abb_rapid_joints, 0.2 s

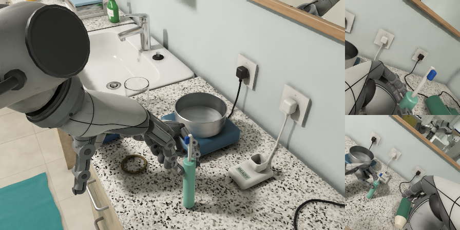R joints 35 124 -18 126 -74 56 -143, 429 -353 313, 0 0 -100, 100 0 0, 104, tips 9 -10 133, 25 112 135, 7 113 135, -11 113 131. L joints 54 15 -68 100 1 -50 134, 612 -241 124, 8 -89 -44, -100 -9 0, 19, tips 15 -32 134, 25 -68 136, 7 -66 135, -11 -45 63. Torso joints 680. Camera 334 -676 653, 38 70 -61, 88 -48 0
T_ROB_R: MoveAbsJ [35.5,124.1,-18.3,125.7,-74.2,56.4,-143.5], vmax, fine, tool0;
T_ROB_R: g_MoveTo 103.7;
T_ROB_R: Set_thumb [8.8,-9.9,133.1];
T_ROB_R: Set_index [24.9,112.2,134.9];
T_ROB_R: Set_middle [6.5,112.7,135.4];
T_ROB_R: Set_ring [-11.4,113.1,131.4];
T_ROB_L: MoveAbsJ [54.2,15.3,-67.8,100.2,0.9,-50.3,133.6], vmax, fine, tool0;
T_ROB_L: g_MoveTo 18.9;
T_ROB_L: Set_thumb [15.5,-31.6,133.9];
T_ROB_L: Set_index [24.9,-67.6,135.8];
T_ROB_L: Set_middle [6.5,-65.6,134.8];
T_ROB_L: Set_ring [-10.8,-44.6,62.6];
Set_torso [679.6];

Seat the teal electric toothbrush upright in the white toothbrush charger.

T_ROB_L: MoveAbsJ [56.9,16.1,-66.9,102.2,3.9,-52.5,133.4], vmax, fine, tool0;
T_ROB_L: g_MoveTo 4.2;
T_ROB_L: Set_thumb [17.4,-60.6,122.9];
T_ROB_L: Set_index [23.3,-49.6,128.8];
T_ROB_L: Set_middle [6.3,-52.4,128.6];
T_ROB_L: Set_ring [-10.8,-45.4,60.5];
